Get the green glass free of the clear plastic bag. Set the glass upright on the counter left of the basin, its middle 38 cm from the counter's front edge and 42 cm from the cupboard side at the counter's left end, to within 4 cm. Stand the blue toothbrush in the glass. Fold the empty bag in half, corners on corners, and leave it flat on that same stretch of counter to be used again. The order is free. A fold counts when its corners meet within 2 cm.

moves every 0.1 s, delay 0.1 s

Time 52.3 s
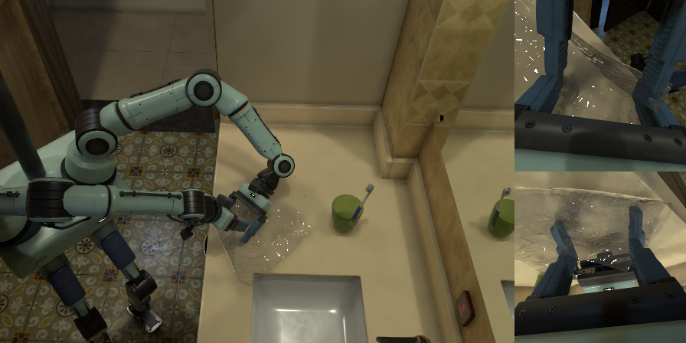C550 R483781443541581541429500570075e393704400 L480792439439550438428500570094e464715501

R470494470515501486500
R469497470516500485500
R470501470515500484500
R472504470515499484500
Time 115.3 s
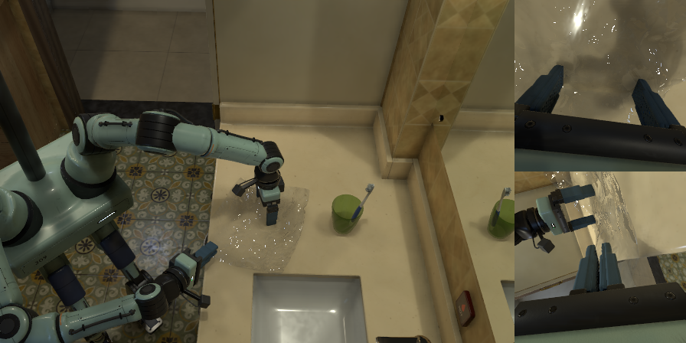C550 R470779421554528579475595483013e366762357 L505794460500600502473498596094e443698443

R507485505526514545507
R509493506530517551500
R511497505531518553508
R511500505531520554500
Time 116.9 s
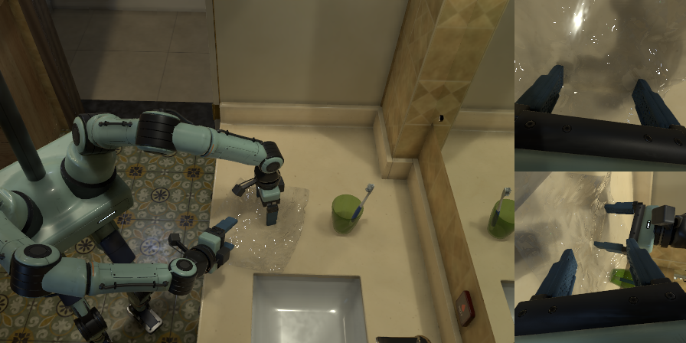C550 R482775428543544578522410538076e386726372 L505794460500600502473498596094e443698443

R509496506526529552509
R509495506525529552500
R509496506525530551508
R509498506524530550500
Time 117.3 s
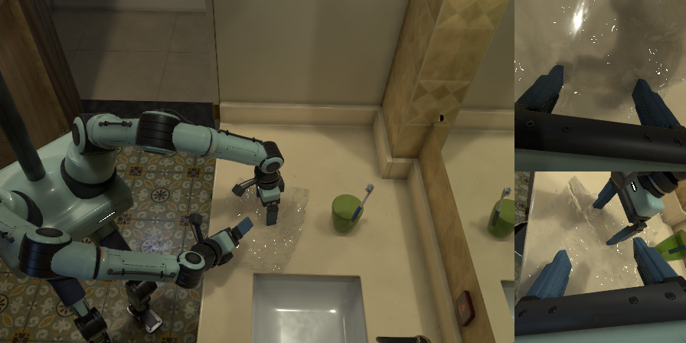C550 R486774430541548578583446489093e391720381 L505794460500600502473498596094e443698443

R510501507523529547500
R515508513519522536500
R520517520514514523500
R523524526509507510500
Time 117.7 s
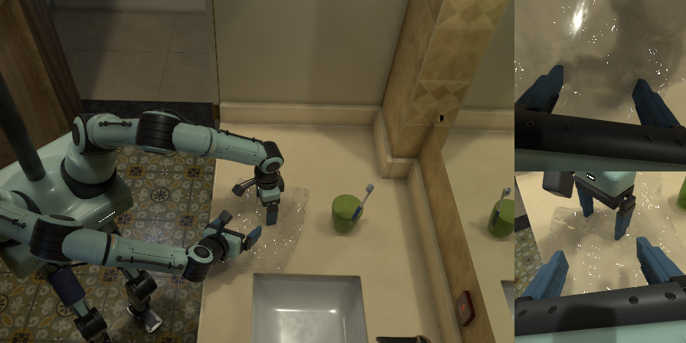C550 R491776435540548578590496456093e396722389 L505794460500600502473498596094e443698443

R521527527505503503500
R514531521
R507532512501500499500
R503528504
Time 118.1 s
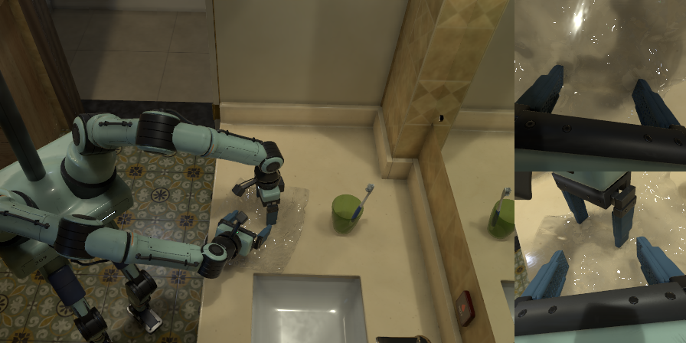C550 R496786442541546579589500454093e402734396 L505794460500600502473498596094e443698443

R501521500 L500498501
R500512500 L500484502
L501466501
L501451499e485480504
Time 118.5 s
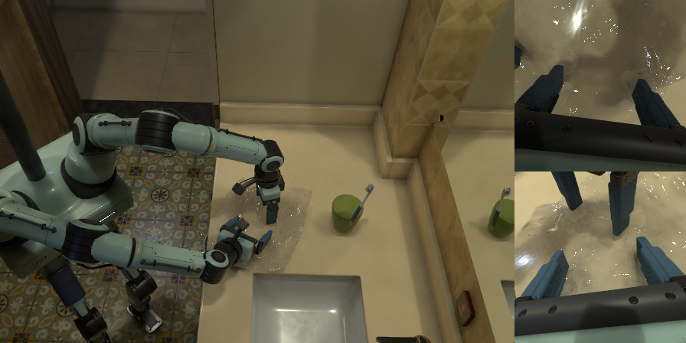C550 R497791442541546579589500454093e402738397 L506792460499600502473498596094e443697443

L499448498e484480504
L500451500500498501500
L501457502499496501500
L503468507498492503500
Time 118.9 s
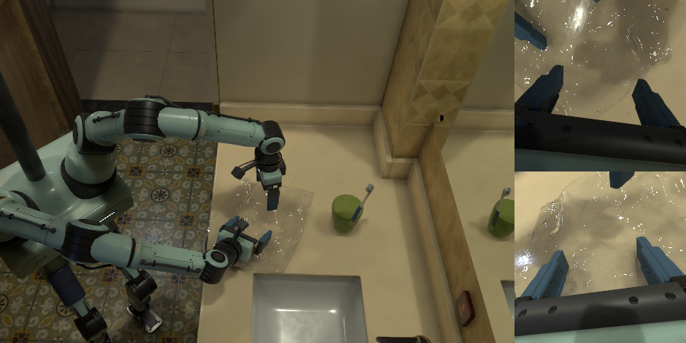C550 R496792442541545579589500454093e402738397 L506772460499600502471498596094e437689446

L505477510497488504500
L507485514496484505500
L508489514495482505500
L508492514495481505500
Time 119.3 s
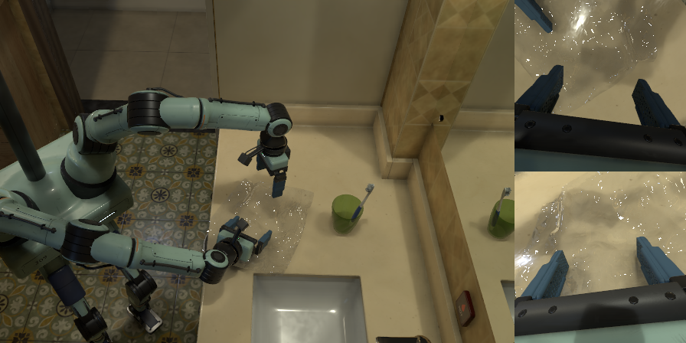C550 R496792442541545579589500454093e402738397 L507765464495600498458500591094e439688449

L508492513494480505500
L508492514495480506500
L508492514494480506500
L508492514495481506500
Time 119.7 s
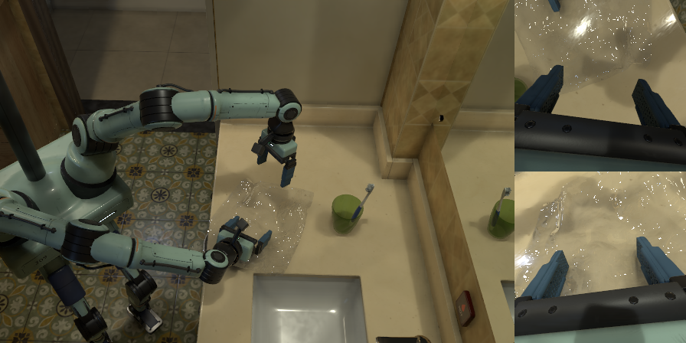C550 R496792442541545579589500454093e402738397 L510762469489599489437502577094e444691454

L507492514495481505500e515510514
L507493514495481505500
L507495515494481506500
L509500515492484507500
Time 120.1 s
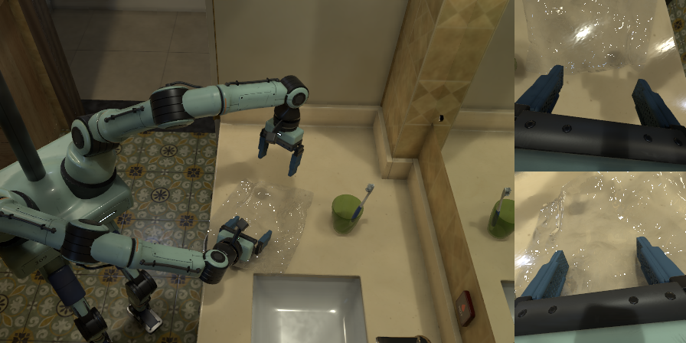C550 R496792442541545579589500454093e402738397 L513759474486597479418501558094e451695461

L511506518491487507500
L513513521488491508500
L514519524486494509500
L515527527483497509500
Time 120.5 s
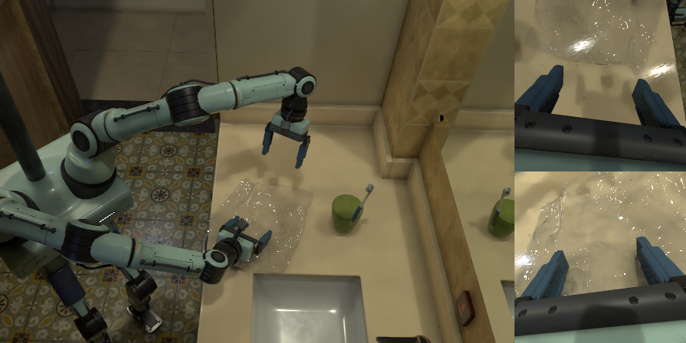C550 R496792442541545579589500454093e402738397 L516762480482592466412500547094e457701469

L515531527483499509500
L510523520487500506500
L505512511
L501502502
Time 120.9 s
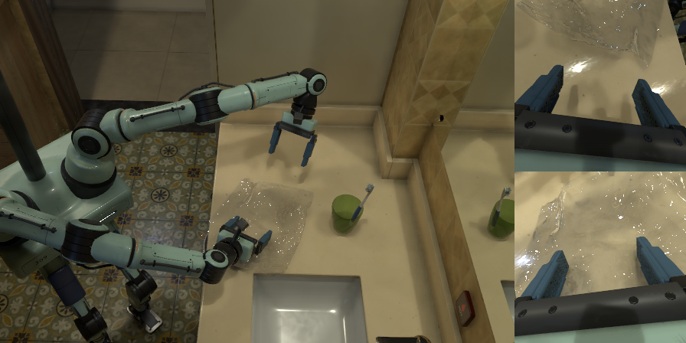C550 R496792443541546579589500454093e402738397 L521771489473582450411499546094e467721490

R500501499
hold
hold
R500501500 L500500501
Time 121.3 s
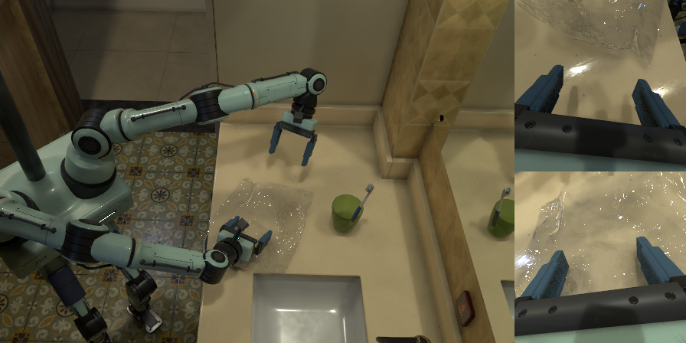C550 R496792442541545579589500454093e402739397 L521771489474582450411500546094e467721490

hold
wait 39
L500513493496500502500
L499526487491500505500
L498537483488499507500
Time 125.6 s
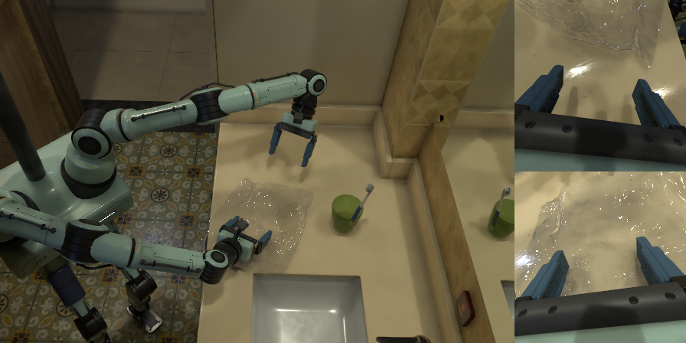C550 R496792442541545579589500454093e402738397 L521773488473581448411500546094e467721491

L497536484487499507500
L495531481487500506500
L493525479486500507500
L491519477486500507500
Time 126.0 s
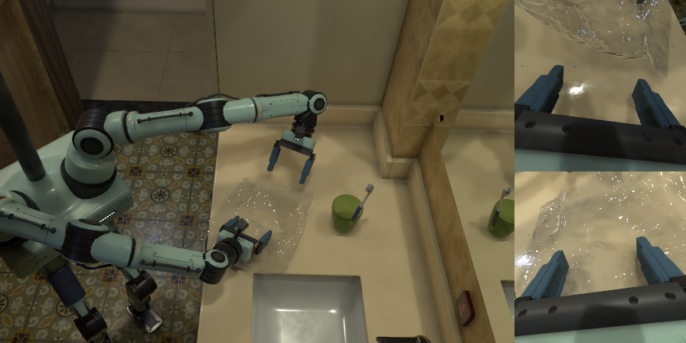C550 R496792442541545579589500454093e402738397 L519786480466567434411500546094e469736495

L489515477486499507500
L487509476489500505500e501493489
L486505476493500503500e502480485
L487501477496500502500e500473484
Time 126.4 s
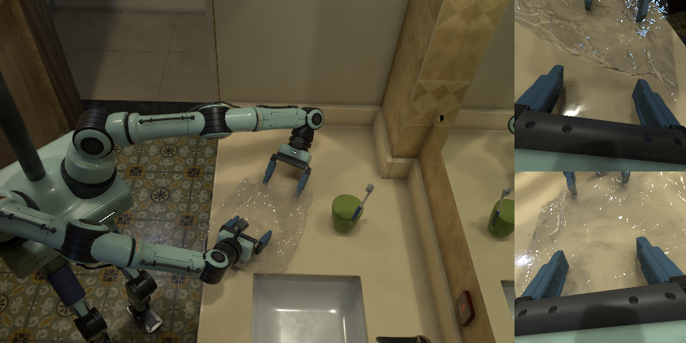C550 R496792442541546579589500454093e402738397 L515790472462554425411500545094e469737493

L487500478e500475484
L489496479499500501500e498476486
L490493479
L490489481
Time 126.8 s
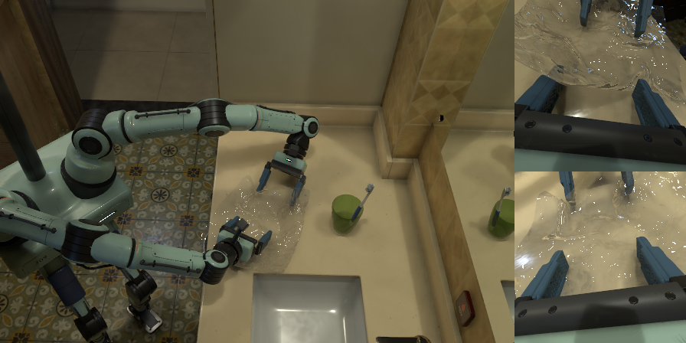C550 R496792442541546579589500454093e402739397 L511789464461552424411500546094e469728488

L491487482499500500500
L492486484500500500500
L493487484
L492486484501500500500
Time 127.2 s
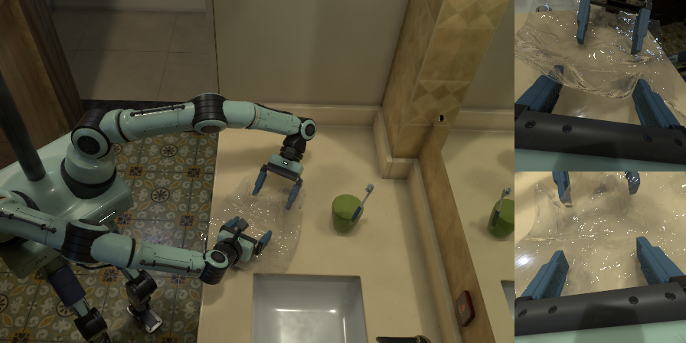C550 R496792442541546579589500454093e402739397 L508785459461552424411500546094e467722484

L491486485502500499500
L491486484
L492487484502500499500
L495492489
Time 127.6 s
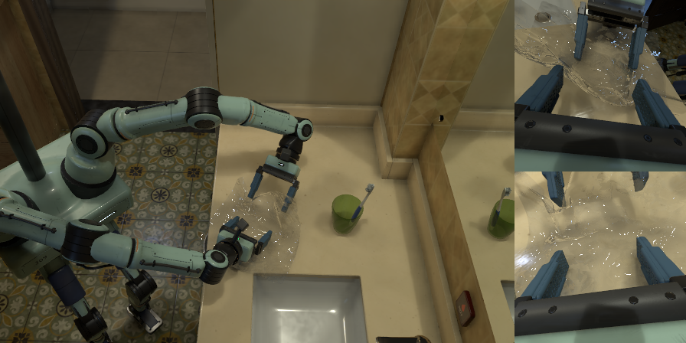C550 R496792442541546579589500454093e402739397 L505780452462554425411500546094e464712479

hold
hold
hold
L504504506499500500500
L507508511
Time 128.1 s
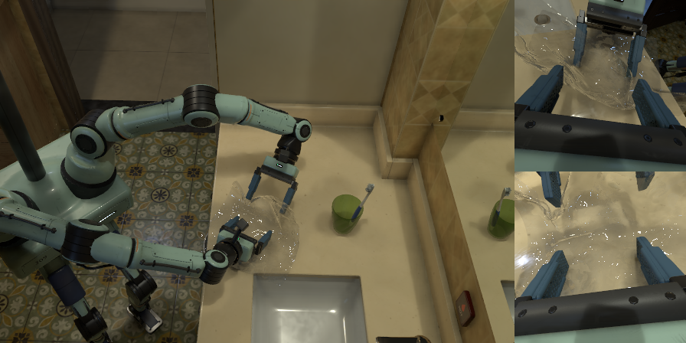C550 R496792442541546579589500454093e402739397 L504779451462555426411500546094e463710478

L509512515498500501500
R500501500500500500500 L508513515
R500501500 L508514516498500501500
L508514516
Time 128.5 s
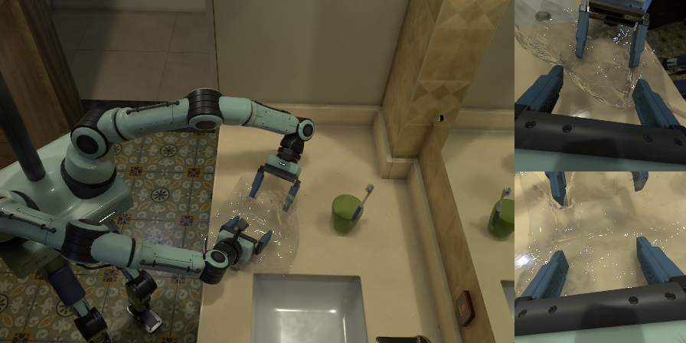C550 R496792442541545579589500454093e402739397 L507783456461553425411500546094e466718482

L509515516
L509514516
L509513516
L509511517
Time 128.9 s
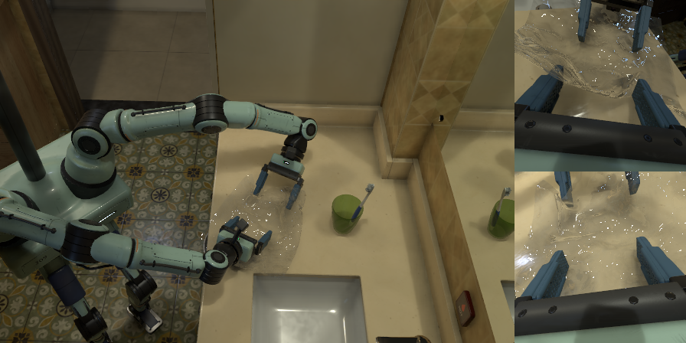C550 R496792442541545579589500454093e402739397 L510787461461552424411500546094e468724486

L509508517
L510505518501500500500
L510502519502500499500
L510502521
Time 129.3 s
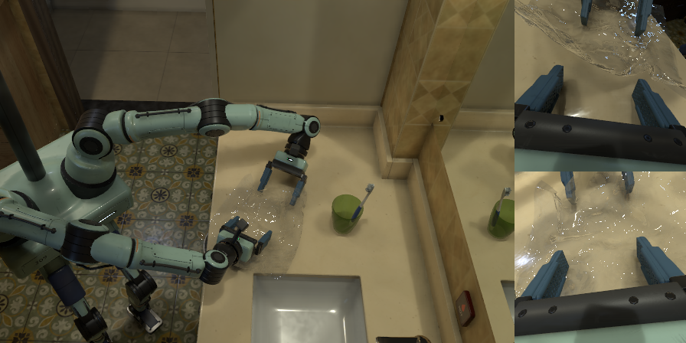C550 R496792442541545579589500454093e402739397 L513790468461553425411500546094e469735493

L510500522504500498500
L511498523507499496500
L514494525512500493500
L515492526515500492500
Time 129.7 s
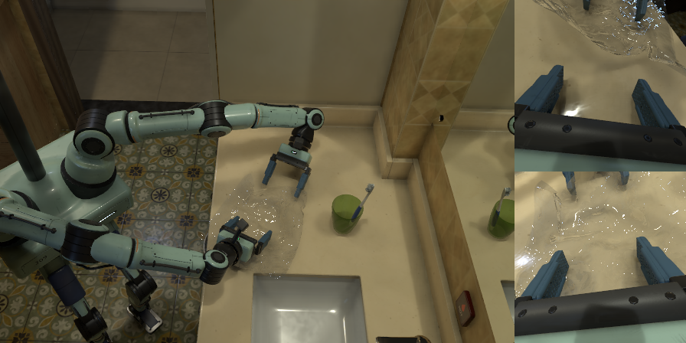C550 R496792442541545579589500454093e402739397 L516790475462557427411500546094e469739497

L511494520512500494500
L506497510
L502499502
hold
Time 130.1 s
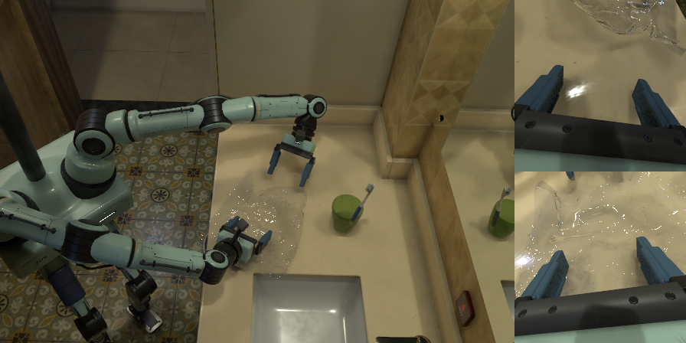C550 R496792442541545579589500454093e402739397 L520788483467569436411500546094e468738499

hold
L497491499504500498478
L493481500508500496500
L490472500510500495500
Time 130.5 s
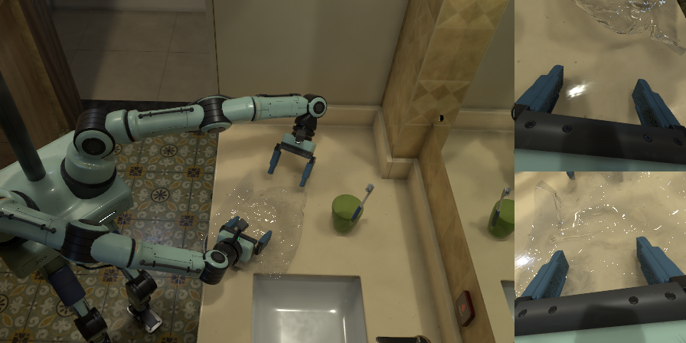C550 R496792442541545579589500454093e402739397 L520788483467570437411500546090e468736498

L488470501511500494478e487440469
L486466501514500493500
L482464496516500492486
L474470483516501492500
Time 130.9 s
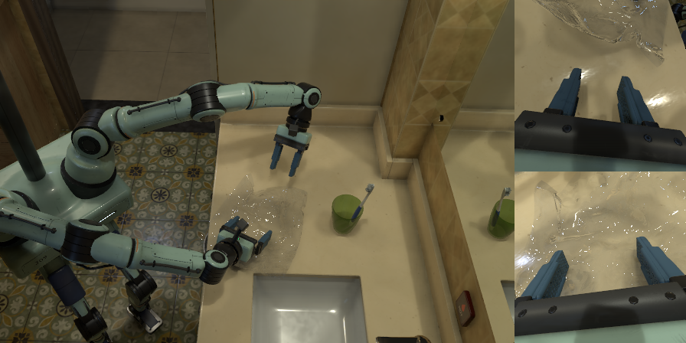C550 R496792442541545579589500454093e402739397 L516776483474582449411500545037e462706484

L467480469513501494485
L463488458511501495500
L462493455510500496491
L465500457508500496500
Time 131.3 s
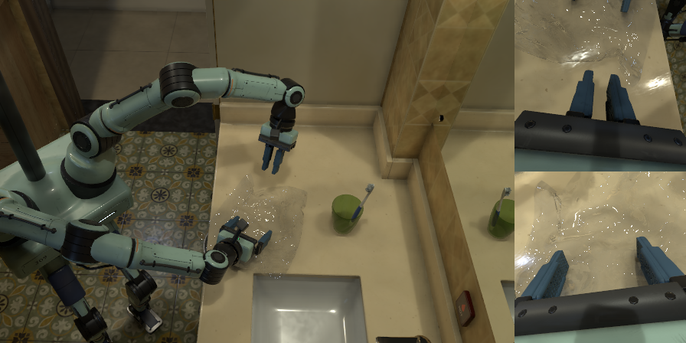C550 R496792442541545579589500454093e402739397 L504768471481591463411500546012e446685474

L470509463506500497500
L478520471504500498500e486490489
L484528477
L489532481
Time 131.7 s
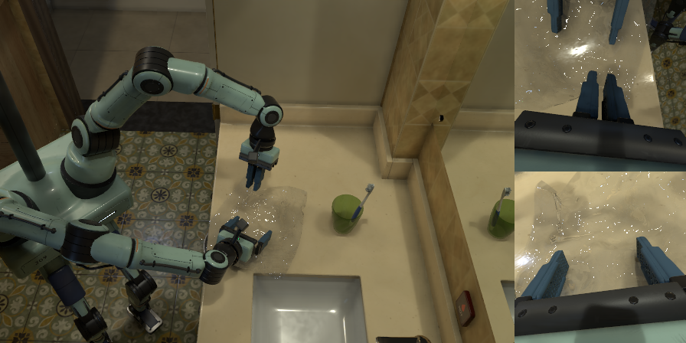C550 R496792442541545579589500454093e402739397 L495771460485594469411500546012e439679473

L492533484
L495532490
L497530496
L499527499
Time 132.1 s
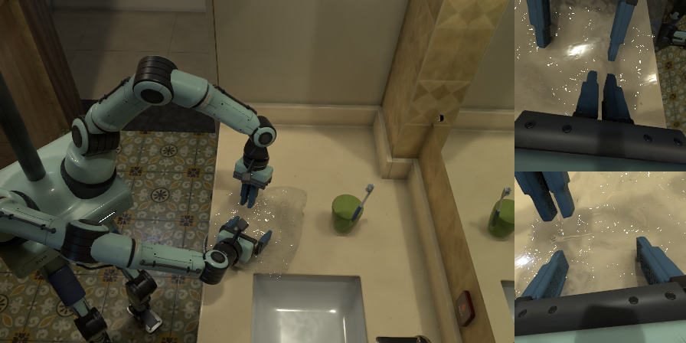C550 R496792442541545579589500454093e402739397 L491784454485594470411500546012e442683467

L501524501500500500504
L501518503
L500511504500500500506
L499505505
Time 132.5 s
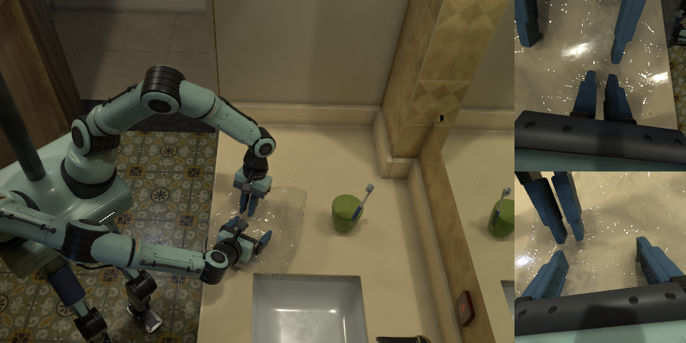C550 R496792442541545579589500454093e402739397 L491792454484594470411500546022e445687465

L498502506500500500505
L498500506
L498500507500500500505
L499500508
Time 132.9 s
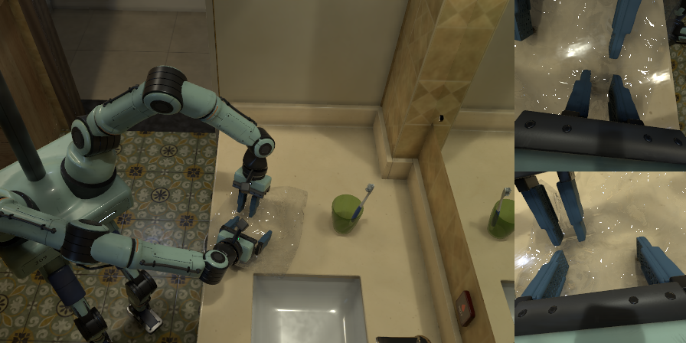C550 R496792442541545579589500454093e402739397 L491793456484594470411500546027e445686466

L499501509500500500507
L499501509
L499501509500500500506
L499500509
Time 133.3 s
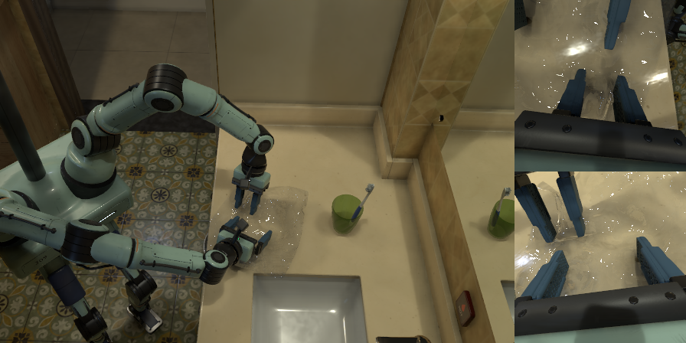C550 R496792442541545579589500454093e402739397 L490793459484594470411500546045e446686468

L500499509500500500507
L500499510
L500499510500500500506
L499499510
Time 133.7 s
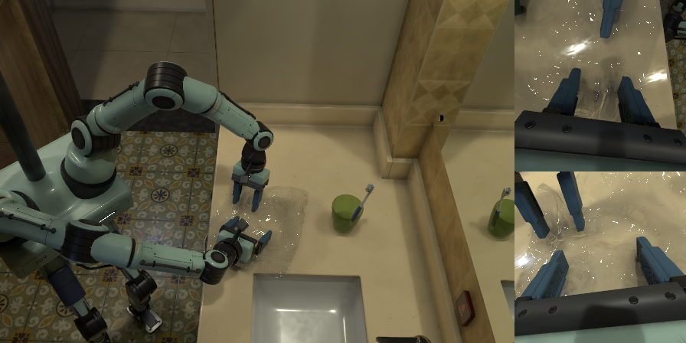C550 R496792442541545579589500454093e402739397 L490792463485594470411500546058e446686469

L500500509
L502500510
L504501511
L505501511
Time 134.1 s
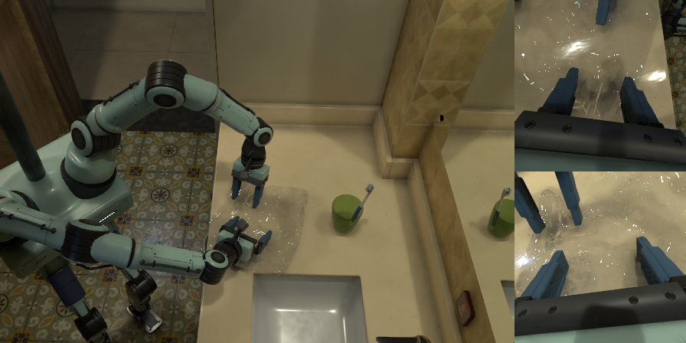C550 R496792442541545579589500454093e402739397 L490792466485594470411500546058e446686470

L506501511
L506500511
L506500511
L506500512
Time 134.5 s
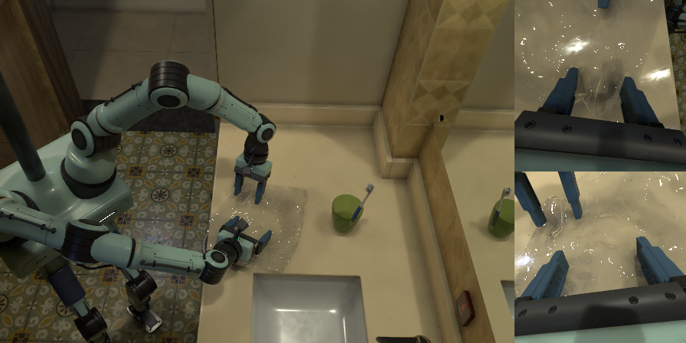C550 R496792443541545579589500454093e402739397 L492792469484594470411500546058e448687471

L506501513
L506501513
L505502514
L506501514
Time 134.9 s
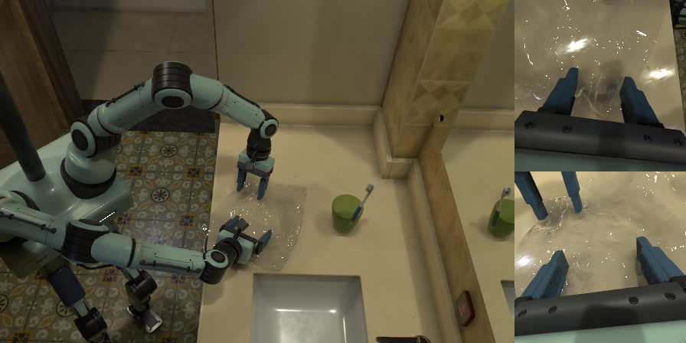C550 R496792443541545579589500454093e402739397 L494793474484594470411500546058e450689473

L505501514
L505500512
L504500511
L503500508
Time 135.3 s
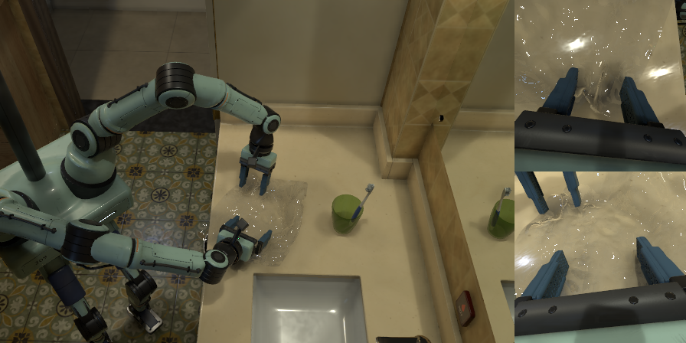C550 R496791443541545579589500454093e402739397 L495793478484594470411500546058e451690474

L502497505
L505488504498500501500
L510479505496500502500
L514473508495499503500
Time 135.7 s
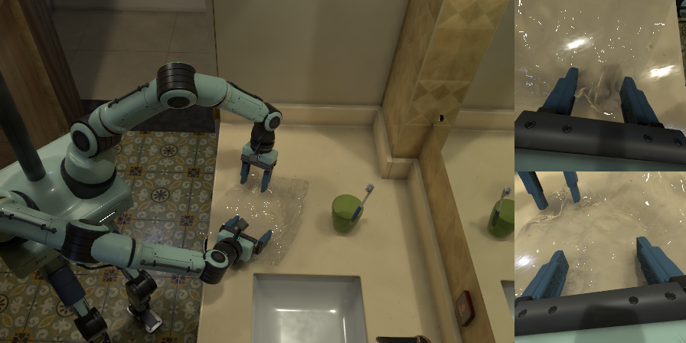C550 R496792443541545579589500454093e402739397 L496791479484594469411500546058e451690475

L521471508494499504500
L533469507491500505500
L544469506489500506500
L544474506490500505500
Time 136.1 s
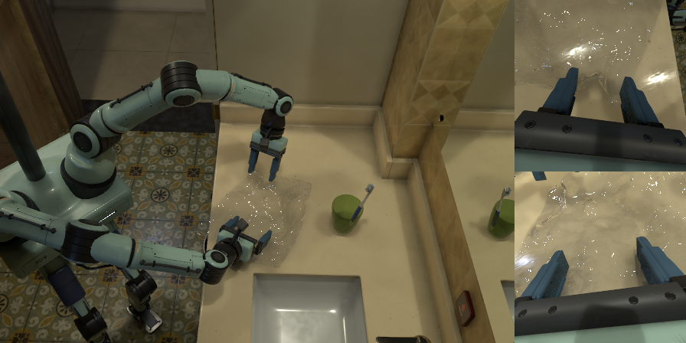C550 R496792442541545579589500454093e402739397 L506780483479590460411500546058e457697480

L538479506491500505500
L532483505492500504500
L523488504494500503500
hold
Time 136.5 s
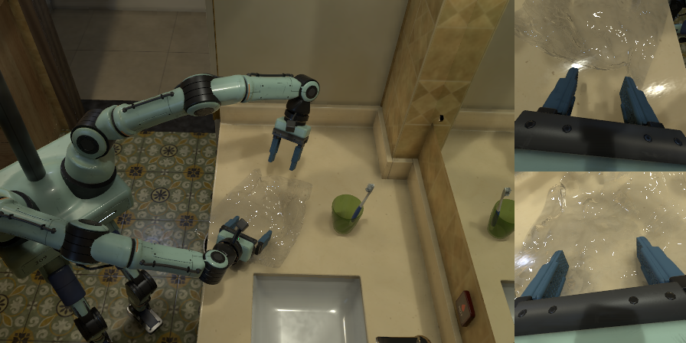C550 R496792442541545579589500454093e402738397 L518772485475584452411499546058e464710487

L504499499498500500500
hold
hold
hold
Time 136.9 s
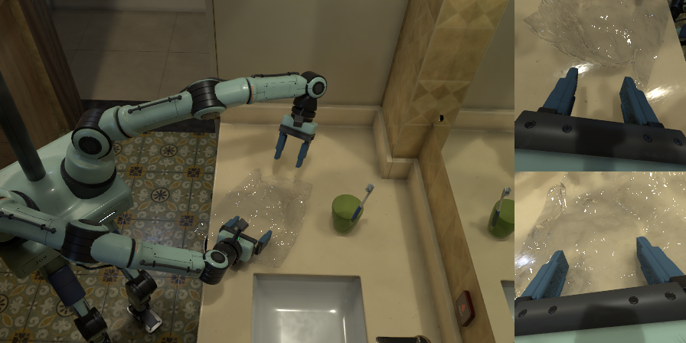C550 R496792442541545579589500454093e402739397 L521771485474582450411500546058e465716491

L500500501
hold
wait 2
L493501499506500497503
L484502498513500494500
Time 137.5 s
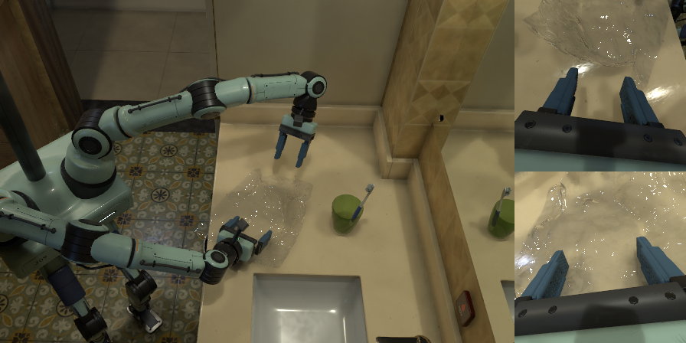C550 R496792442541545579589500454093e402739397 L521771485475583451411500546061e465714490

L476502496517500491494e471439457
L472502496519500490493e465442462
L472503497519500490500
L472503497519500491500
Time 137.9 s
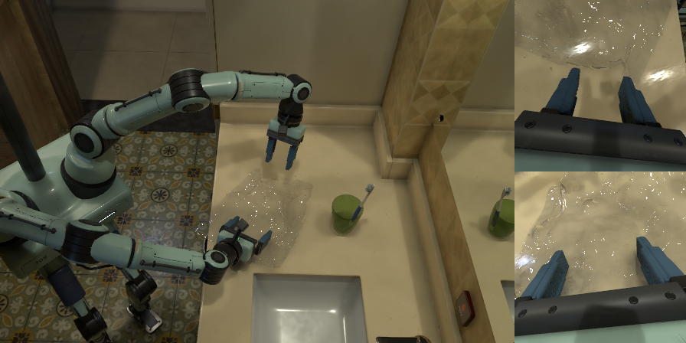C550 R496792442541545579589500454093e402739397 L513772484484593467411500545054e457698479

L475506497517500492500
L480511496515501493500
L487519496512500494500
L493524497510500495500
